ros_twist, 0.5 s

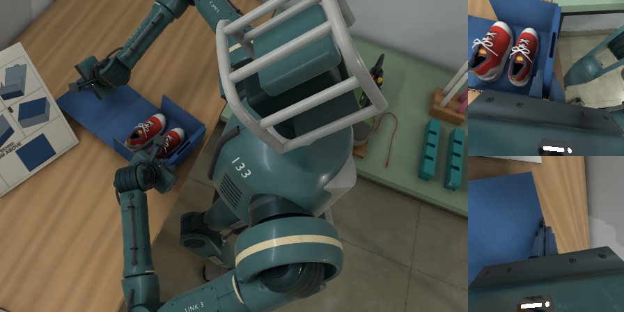R 481 -439 854, 53 -47 -71, 53 -47 71, 2. L 241 -153 855, -39 -60 -70, -74 65 -14, 13. Base. Camera 263 450 1838, -17 -53 -83, -99 10 13

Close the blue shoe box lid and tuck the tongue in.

right_twist: {linear: {x: -0.005, y: 0.003, z: -0.009}, angular: {x: -0.22, y: -0.27, z: 0.02}}
right_gripper: {position: 0.000}
left_twist: {linear: {x: 0.000, y: 0.000, z: 0.000}, angular: {x: 0.00, y: 0.00, z: 0.00}}
left_gripper: {position: 0.000}
cmd_vel: {linear: {x: 0.000, y: 0.000}, angular: {z: 0.000}}
